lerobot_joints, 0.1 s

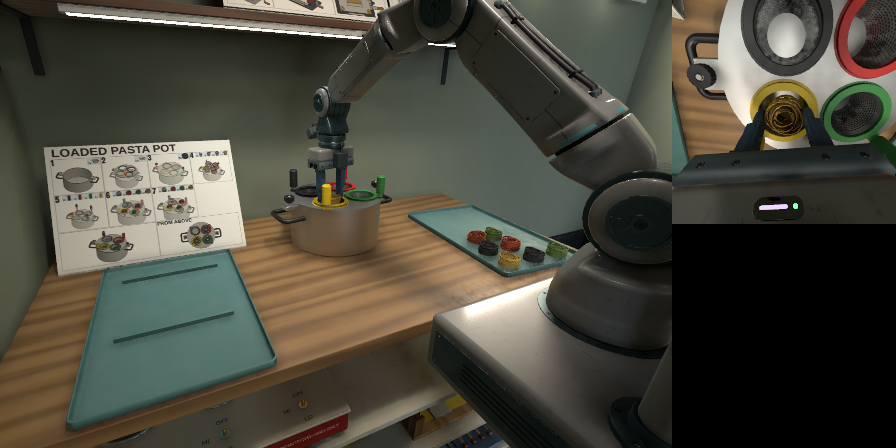R joints -23 44 -13 80 10 58 -7, 640 156 1036, 0 0 -100, 25 -97 0, 49. Torso joints 615. Base. Camera -141 531 1308, 83 -42 -38, -44 -90 2
{"j1.pos": -23.2, "j2.pos": 43.6, "j3.pos": -13.0, "j4.pos": 80.1, "j5.pos": 10.4, "j6.pos": 57.6, "j7.pos": -6.6, "grip.pos": 45, "t1.pos": 615.4, "forward.pos": 0.0, "left.pos": 0.0, "turn_left.pos": 0.0}

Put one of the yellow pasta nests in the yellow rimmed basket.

{"j1.pos": -23.2, "j2.pos": 43.7, "j3.pos": -13.0, "j4.pos": 80.2, "j5.pos": 10.4, "j6.pos": 57.3, "j7.pos": -6.6, "grip.pos": 36, "t1.pos": 615.4, "forward.pos": 0.0, "left.pos": 0.0, "turn_left.pos": 0.0}
